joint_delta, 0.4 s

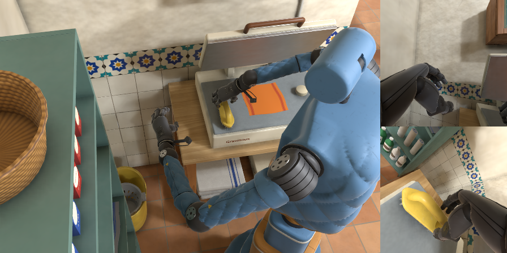R joints 42 44 -70 88 33 -42 3, 524 -263 80, 20 -32 -93, 70 70 -9, 50, tips 17 14 124, 27 80 125, 6 80 125, -16 80 121. L joints 39 31 -58 77 -11 10 100, 591 64 238, 26 -82 -51, -83 9 -56, 48, tips 17 -15 123, 26 -79 125, 6 -79 124, -15 -79 121. Torso joints 629. Camera -81 843 1431, 38 -51 -77, -82 -58 -1

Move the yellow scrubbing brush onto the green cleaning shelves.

R501500500497502502498501t500500500i500500500m500500500r500500500 L500500500500500500500501t500500500i500500500m500500500r500500500
